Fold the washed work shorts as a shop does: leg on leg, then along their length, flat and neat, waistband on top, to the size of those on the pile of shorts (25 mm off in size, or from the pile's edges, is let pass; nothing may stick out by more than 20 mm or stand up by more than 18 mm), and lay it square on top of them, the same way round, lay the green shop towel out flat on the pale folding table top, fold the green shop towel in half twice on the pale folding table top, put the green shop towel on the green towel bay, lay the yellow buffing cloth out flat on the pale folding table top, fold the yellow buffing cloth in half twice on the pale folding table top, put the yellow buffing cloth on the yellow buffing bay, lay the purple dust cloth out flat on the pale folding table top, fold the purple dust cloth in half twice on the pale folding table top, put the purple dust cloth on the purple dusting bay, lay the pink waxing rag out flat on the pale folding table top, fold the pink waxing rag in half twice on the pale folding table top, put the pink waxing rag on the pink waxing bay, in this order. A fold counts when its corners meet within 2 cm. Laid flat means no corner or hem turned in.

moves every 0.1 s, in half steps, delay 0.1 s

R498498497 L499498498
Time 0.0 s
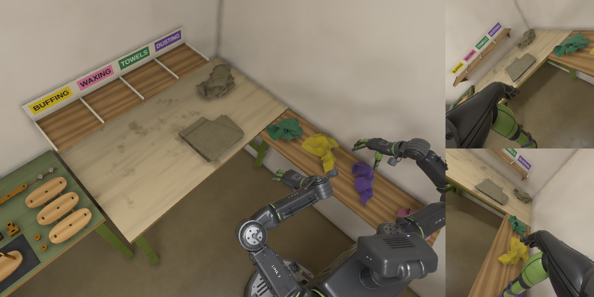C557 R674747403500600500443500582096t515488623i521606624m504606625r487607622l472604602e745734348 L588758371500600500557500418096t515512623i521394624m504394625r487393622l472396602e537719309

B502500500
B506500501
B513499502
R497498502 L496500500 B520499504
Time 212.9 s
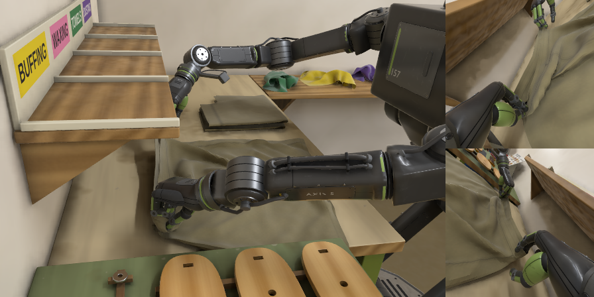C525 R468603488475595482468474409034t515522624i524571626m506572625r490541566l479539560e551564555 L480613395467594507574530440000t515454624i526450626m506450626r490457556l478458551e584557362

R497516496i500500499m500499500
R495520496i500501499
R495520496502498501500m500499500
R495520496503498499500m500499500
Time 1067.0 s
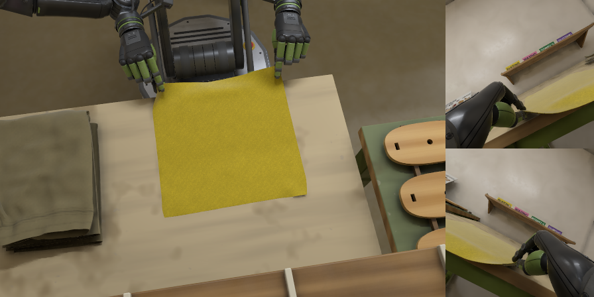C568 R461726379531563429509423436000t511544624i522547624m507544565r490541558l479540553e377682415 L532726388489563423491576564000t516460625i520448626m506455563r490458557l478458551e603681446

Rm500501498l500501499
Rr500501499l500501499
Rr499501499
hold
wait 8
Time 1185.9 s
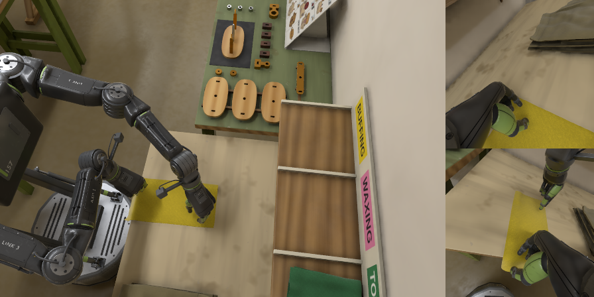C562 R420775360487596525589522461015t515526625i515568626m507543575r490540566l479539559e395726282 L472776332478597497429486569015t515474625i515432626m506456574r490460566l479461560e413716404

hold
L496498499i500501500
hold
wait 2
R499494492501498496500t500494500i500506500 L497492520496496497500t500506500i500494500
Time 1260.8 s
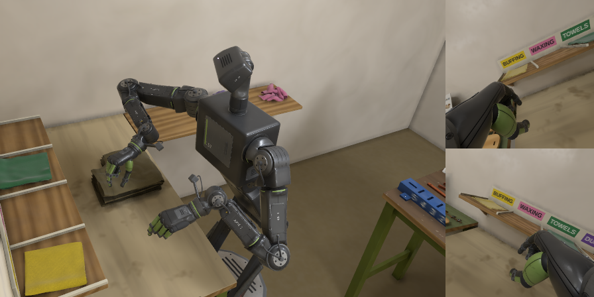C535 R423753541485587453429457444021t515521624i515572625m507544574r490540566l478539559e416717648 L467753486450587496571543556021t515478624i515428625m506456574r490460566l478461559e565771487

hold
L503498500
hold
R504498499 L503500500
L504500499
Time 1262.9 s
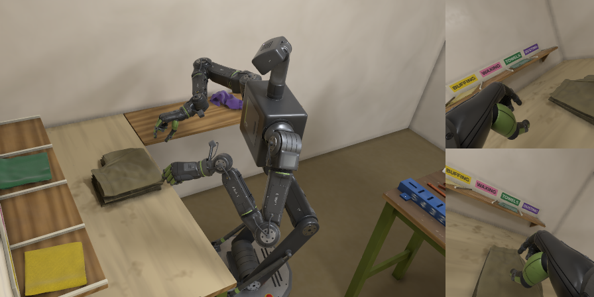C535 R456753623466587464412457481021t515521624i515572625m507544574r490540566l478539559e492717719 L472753554454587518588543519021t515478624i515428625m506456574r490460566l478461559e560771510

B475495466
B486497481
B495498492
B500497493
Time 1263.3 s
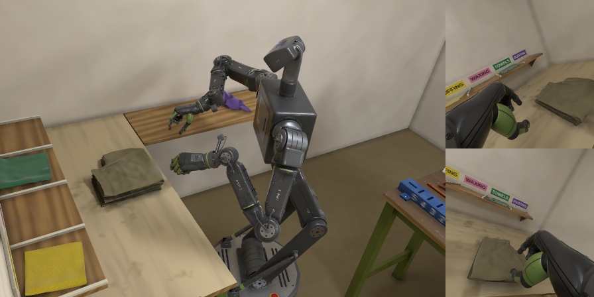C535 R467753636462587467411457489021t515521624i515572625m507544574r490540566l478539559e515717731 L477753567455587522590543511021t515478624i515428625m506456574r490460566l478461559e561771516

B501494487
B501491477
B501488468
B501484460
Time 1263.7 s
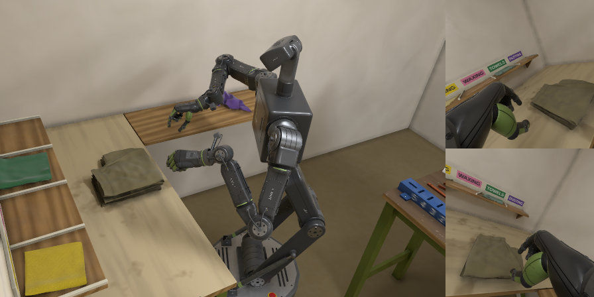C535 R466753644461587469410457493021t515521624i515572625m507544574r490540566l478539559e519717736 L472754574457587525590543506021t515478624i515428625m506456574r490460566l478461559e556771519

B501481453
B501479447
B501477439
B501475434
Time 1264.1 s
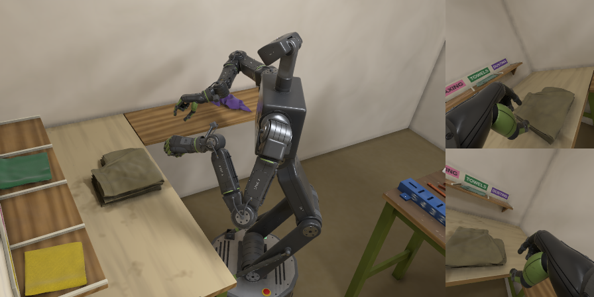C535 R471753669457587475410457506021t515521624i515572625m507544574r490540566l478539559e535717750 L466754599461587531590543493021t515478624i515428625m506456574r490460566l478461559e542771531

L504498501 B501472429
B501470425
B501469421
B501469419
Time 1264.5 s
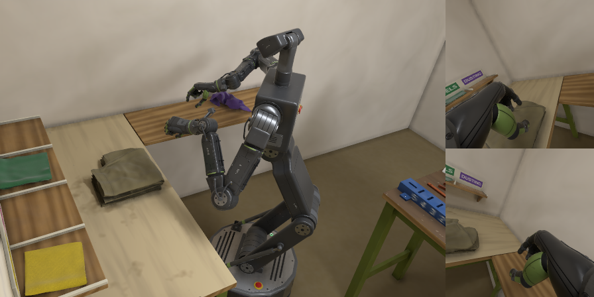C535 R484753703453587485413457526021t515521624i515572625m507544574r490540566l478539559e563717768 L464754636469587539586543473021t515478624i515428625m506456574r490460566l478461559e524771552

B501469418
B501468416
B501468418
B501468419
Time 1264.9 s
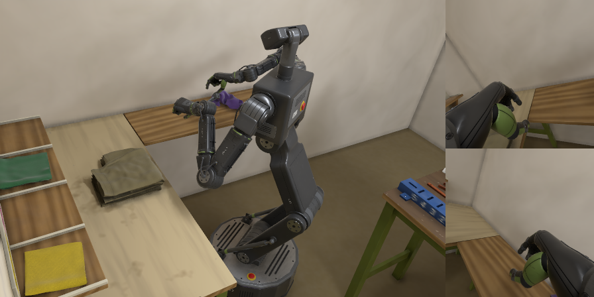C535 R507753738451587497422457546021t515521624i515572625m507544574r490540566l478539559e600717781 L472754677479587545577543453021t515478624i515428625m506456574r490460566l478461559e509771581

B501469420
B501471424
B501472429
B501474433
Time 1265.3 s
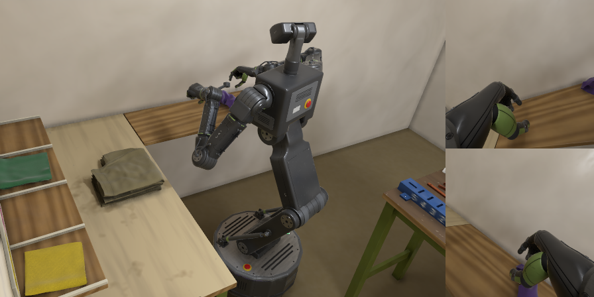C535 R536753765451587509435457563021t515521624i515572625m507544574r490540566l478539559e637717785 L488754714490587548564543436021t515478624i515428625m506456574r490460566l478461559e501771612

B501476438
B501479444
B501481451
B501484460
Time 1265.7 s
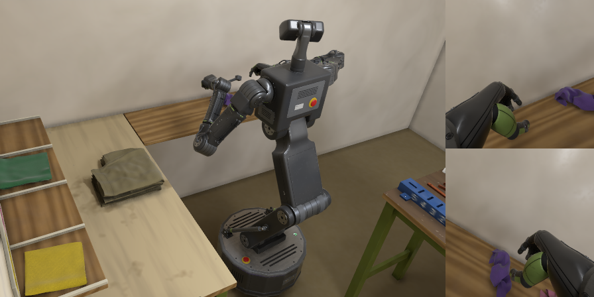C535 R563753780453587517448457574021t515521624i515572625m507544574r490540566l478539559e667717781 L506754739499587549551543426021t515478624i515428625m506456574r490460566l478461559e501771637

B501487467
B501490474
B501494483
B500497492
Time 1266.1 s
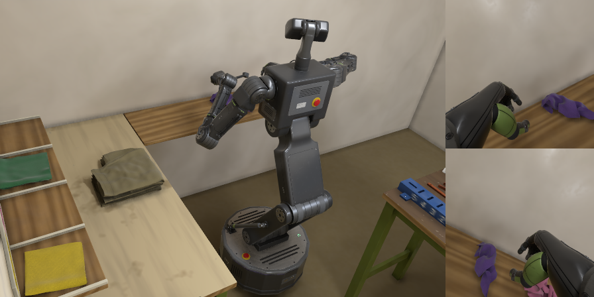C535 R578753786455587522455457579021t515521624i515572625m507544574r490540566l478539559e684717776 L517753751504587549544543421021t515478624i515428625m506456574r490460566l478461559e503771653

hold
hold
hold
hold
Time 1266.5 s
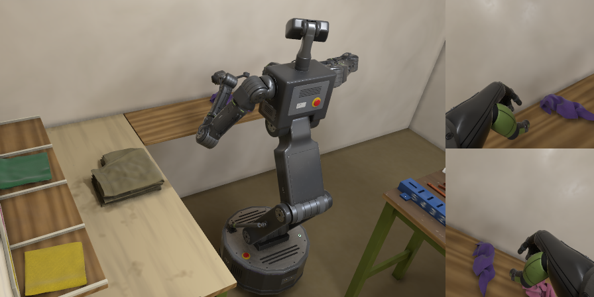C535 R578753786456587522455457579021t515521624i515572625m507544574r490540566l478539559e685717776 L517754750504587549544543421021t515478624i515428625m506456574r490460566l478461559e503771653

L500510514501498501500t500502500i500498500
L496524530504496504500
L492536545506494506500
L489542557507492507500
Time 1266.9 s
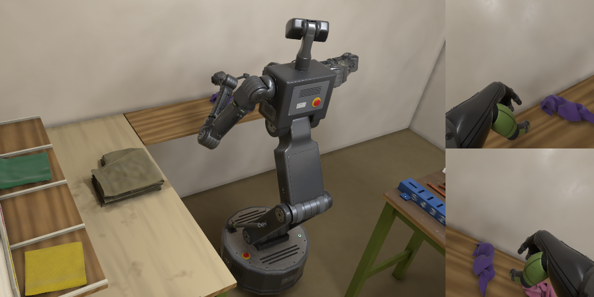C535 R578753786456587522456457579021t515521624i515572625m507544574r490540566l478539559e685717776 L517757755502586551545545423023t515480624i516426625m506456574r490460566l478461559e505773654

L488546564509492508500
L488548567510490510500
L491552564513490510500
L495554559513490510500
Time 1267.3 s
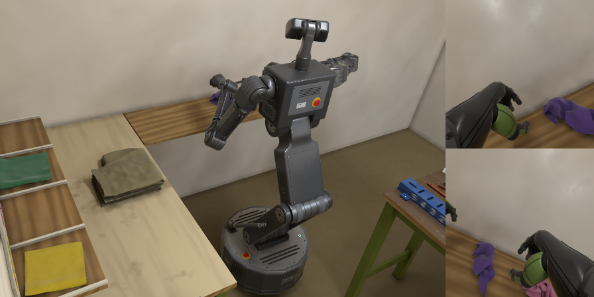C535 R578753786456587522456457579021t515521624i515572625m507544574r490540566l478539559e685717776 L514768770493583556547552428024t515480624i515426625m506456574r490460566l478461559e513777659

L499552552511490508500
L502552547510490507500
L500550540511488506500e545514517
L500548534514488503500e530508515
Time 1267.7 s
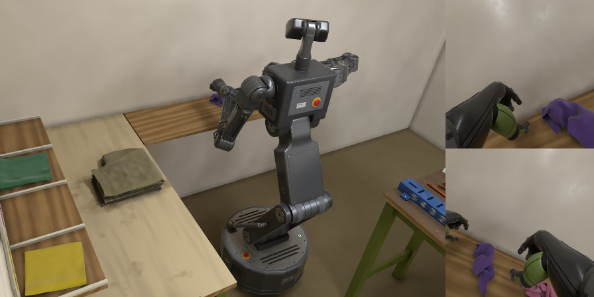C535 R578753786456587522456457579021t515521624i515572625m507544574r490540566l478539559e685717776 L513781782483577562549561437024t515480624i515426625m506456574r490460566l478461559e526782664

L500546531514490503500e524504515
L500542528513490501500e526504520
L504538524513490501500e523502520
L507532518513490501500e517502517
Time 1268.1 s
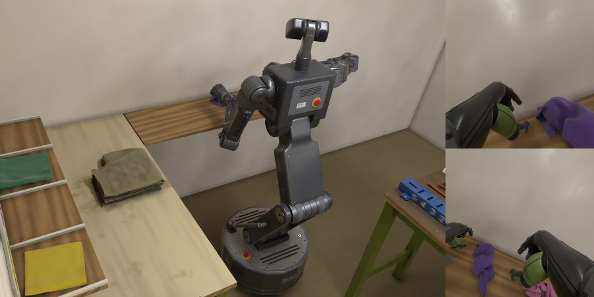C535 R578753786456587522456457579021t515521624i515572625m507544574r490540566l478539559e685717776 L513790789477571567552567447024t515480624i515426625m506456574r490460566l478461559e531783668

L506524511510492501500e511500514
L504518507506494500500
L501508501
hold
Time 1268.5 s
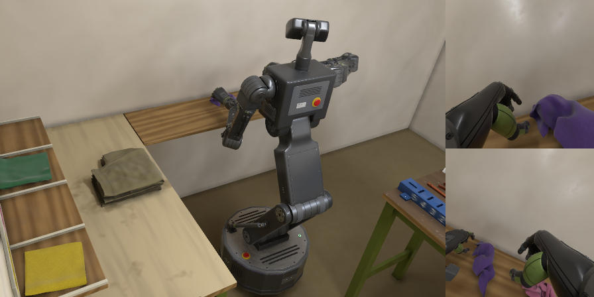C535 R578753786456587522456457579021t515521624i515572625m507544574r490540566l478539559e685717776 L515794792474567570554570453024t515480624i515426625m506456574r490460566l478461559e533783670

hold
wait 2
L499498499
L497500503e490496507
L496502510
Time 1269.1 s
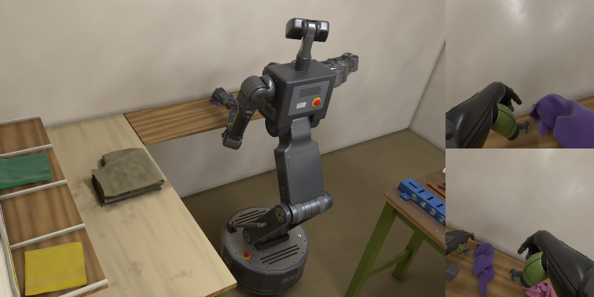C535 R578753786456587522456457579021t515521624i515572625m507544574r490540566l478539559e685717776 L515795792474567569554570453024t515480624i515426625m506456574r490460566l478461559e534783670

L490506518e479490521
L489512526
L486512528e486488531
L490508527
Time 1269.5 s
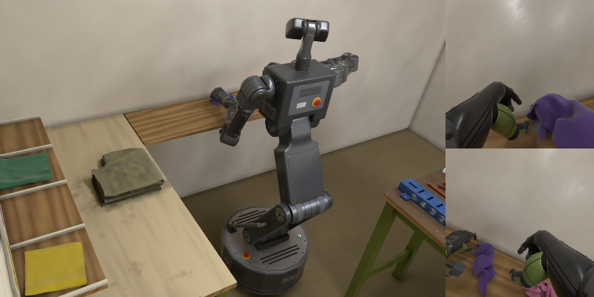C535 R578753786456587522456457579021t515521624i515572625m507544574r490540566l478539559e685717776 L512797798474567569554570453024t515480624i515426625m506456574r490460566l478461559e530781676

L489504526
L487502524
L487502521
L490500518
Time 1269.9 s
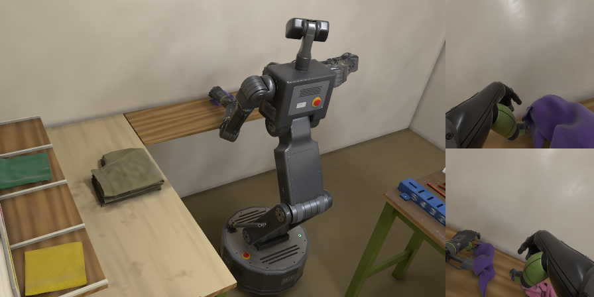C535 R578753786456587522456457579021t515521624i515572625m507544574r490540566l478539559e685717776 L510798803474567569554570453024t515480624i515426625m506456574r490460566l478461559e529779681

L492498517
L493498513
L496498507
L499498504
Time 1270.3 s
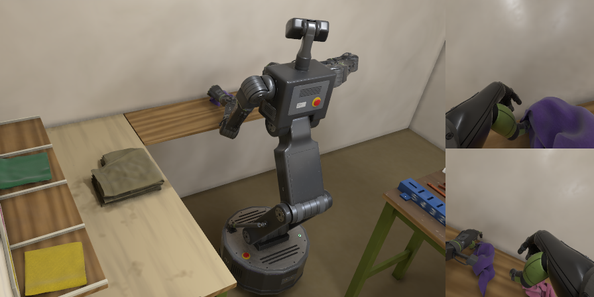C535 R578753786456587522456457579021t515521624i515572625m507544574r490540566l478539559e685717776 L508799807474567569554570453024t515480624i515426625m506456574r490460566l478461559e529777685

L499498501
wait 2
L500498497t500495500i499504500
L501498496
L504500496i500504500
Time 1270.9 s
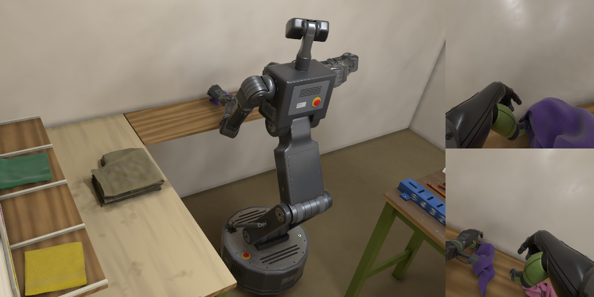C535 R578753786456587522456457579021t515521624i515572625m507544574r490540566l478539559e685717776 L508799807474567569554570453023t515479624i515427625m506456574r490460566l478461559e529777686

L504502496t500496500i500505500
L504502496i500505500
L503502494t500497500i500505500
L503502494t500497500i500505500
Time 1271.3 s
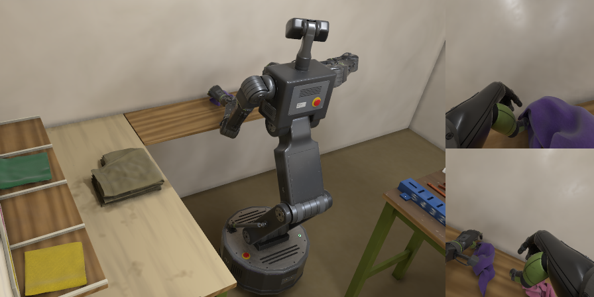C535 R578753786456587522456457579021t515521624i515572625m507544574r490540566l478539559e685717776 L509800807474567569554570453013t515473624i515433625m506456574r490460566l478461559e530778685

Lt500497500i500505500
L501500496t500496500i501505500
L501502496t500496500i501505500
L501502496t500496500i501505500
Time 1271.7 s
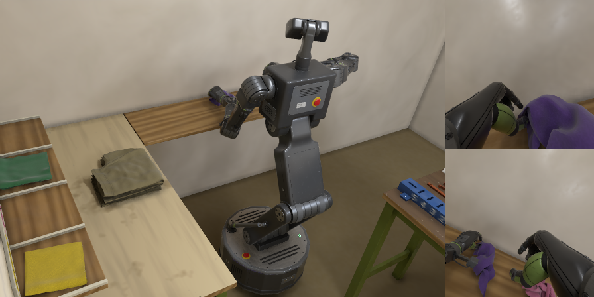C535 R578753786456587522456457579021t515521624i515572625m507544574r490540566l478539559e685717776 L510800806474567569554570453006t515469624i516439626m506456574r490460566l478461559e530778685

L501500493t500496500i500505500
L501500493t500496500i500505500
L500502494t500496500i501505500
Lt500496500i501506499
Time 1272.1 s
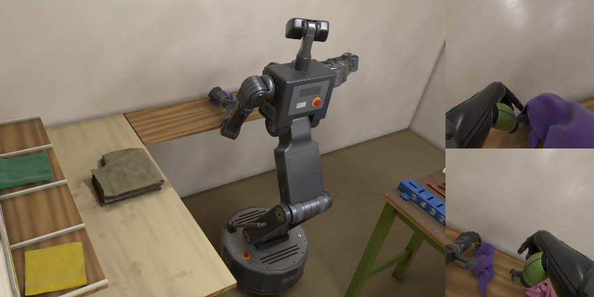C535 R578753786456587522456457579021t515521624i515572625m507544574r490540566l478539559e685717776 L510801806474567569554570453000t515465624i516445626m506456574r490460566l478461559e530778684

L500498497t500496500i501506499
Lt500496500
Lt500494500i501505499
Lt500493499i501505498
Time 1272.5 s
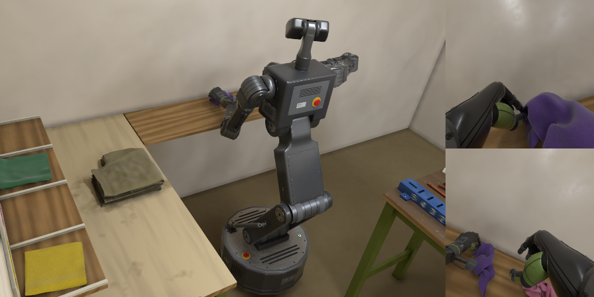C535 R578753786456587522456457579021t515521624i515572625m507544574r490540566l478539559e685717776 L510801805474567569554570453000t515463625i517448626m506456574r490460566l478461559e531778684

Lt500495499i500504499
Lt500490497i501509497m500500499r500500499l501500499
Lt501485495i502513495m500500497r500500497l501500497
hold
Lt501484495i502513495m500500497r500500497l501500497
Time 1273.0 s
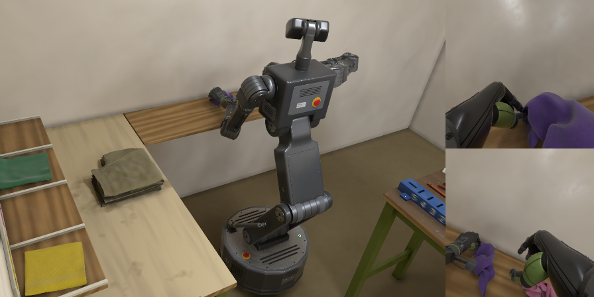C535 R578753786456587522456457579021t515521624i515572625m507544574r490540566l478539559e685717776 L510801805474567569554570453000t515463626i517448626m506456573r490460565l479461558e531778684

Li502513495m500500497r500500497
Lm500500497l500500498
L500490497m500500497r500500497l500500498
L500482497m500500497l500500498
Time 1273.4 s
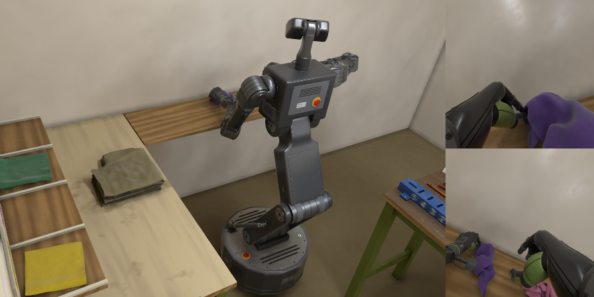C535 R578753786456587522456457579021t515521624i515572625m507544574r490540566l478539559e685717776 L510801805474567569554570453000t515462626i516448626m506456569r490460561l479461555e531778684

R501496499 L501474496m500500497r500499497l500499498
R503496500 L501470496m500500497l500499498
R506494500 L500462494m500500497
R506494500 L500454494m500499498r500499499l500499499
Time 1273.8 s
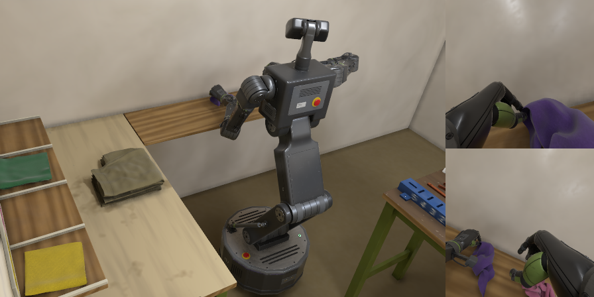C535 R579753786456587522455457579021t515521624i515572625m507544574r490540566l478539559e686717776 L511797805474567569554570453000t515462625i516447626m506456565r490459558l479460552e530778683

R507492501 L501450493m500499498e483496497
R507492504499498501500 L501448493501502501500r499499499l500499499e467492499
R510490507493496507500 L504442493501508499500r499499499e453486496
R514488508489494511500 L507436490500512497500
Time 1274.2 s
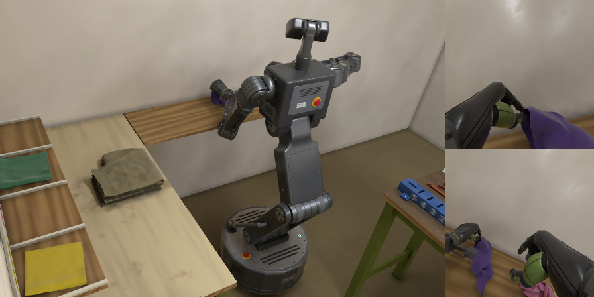C535 R580752787455587521455457579021t515521624i515572625m507544574r490540566l478539559e688716774 L511787804474567570554570453000t515462625i516447626m506455563r490459557l478459551e527778683

R516488513489492514500 L511430486500514497500r500498499
R517488517487492516500 L515426484501514496500
R519484518486492514500 L515424484501514496500
R517482520486492514500 L514422486500514497500
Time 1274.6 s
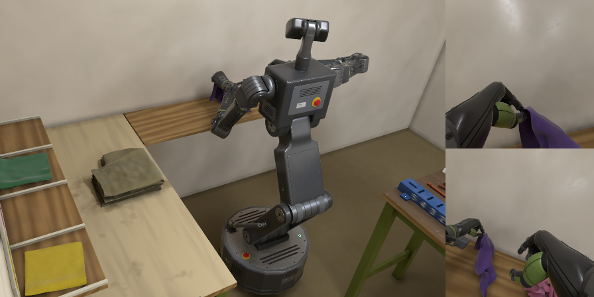C535 R583750790446583511455460580021t515521624i515572625m507544574r490540566l478539559e697713768 L514772802483567572551569448000t515462625i516447626m506455562r490457556l478458551e518775681

R514480520487492516500 L515418484500516497500
R513480518487494516500 L518418481501516496500
R509480514487494513500 L517420480501514496500
R504482513487492513500 L513420479500514497500e459468513
